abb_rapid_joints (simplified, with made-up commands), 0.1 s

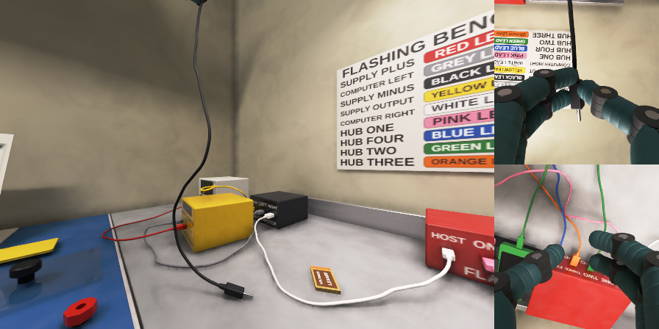R joints 119 75 -68 111 111 -100 -36, 448 -194 214, 0 0 -100, -21 98 0, 21, tips 0 -19 146, 12 19 147, -12 19 147. L joints 125 114 -28 126 -65 91 134, 344 281 479, 81 -21 -55, 25 97 -1, 1, tips 0 9 144, 12 -7 146, -12 -11 147. Torso joints 406. Base. Head 36 0. Camera 172 53 188, 81 59 0, 59 -81 0
T_ROB_R: MoveAbsJ [118.8,74.6,-67.9,110.9,110.6,-99.7,-36.3], v10, fine, tool0;
T_ROB_R: g_MoveTo 20.9;
T_ROB_R: Set_thumb [0.0,-19.3,145.6];
T_ROB_R: Set_index [11.5,18.7,146.6];
T_ROB_R: Set_middle [-11.5,18.8,146.8];
T_ROB_L: MoveAbsJ [125.4,113.5,-27.6,125.9,-65.2,90.8,134.1], v10, fine, tool0;
T_ROB_L: g_MoveTo 1.2;
T_ROB_L: Set_thumb [0.0,9.4,144.1];
T_ROB_L: Set_index [11.5,-6.9,145.6];
T_ROB_L: Set_middle [-11.5,-10.9,147.0];
Set_torso [406.5];
Set_base [0.0,0.0,0.0];
Set_head [36.0,0.0];

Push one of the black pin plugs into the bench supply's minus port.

T_ROB_R: MoveAbsJ [118.6,74.4,-68.0,110.8,110.4,-99.6,-36.4], v10, fine, tool0;
T_ROB_R: g_MoveTo 21.5;
T_ROB_R: Set_index [11.5,18.4,147.0];
T_ROB_R: Set_middle [-11.5,18.3,146.9];
T_ROB_L: MoveAbsJ [125.6,122.9,-34.7,128.5,-62.6,86.3,128.5], v400, fine, tool0;
T_ROB_L: g_MoveTo 0.0;
T_ROB_L: Set_thumb [0.0,-3.7,138.0];
T_ROB_L: Set_index [11.5,1.8,141.0];
T_ROB_L: Set_middle [-11.5,4.4,140.3];
Set_base [-0.1,0.0,0.0];
Set_head [35.9,0.0];
